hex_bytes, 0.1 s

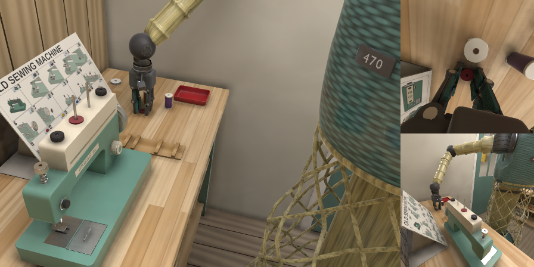R -150 674 1088, 0 100 0, 98 0 -21, 29. Base. Camera 694, 5 58 81, 100 -9 0

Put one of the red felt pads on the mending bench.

800800800800800800C9C800800800
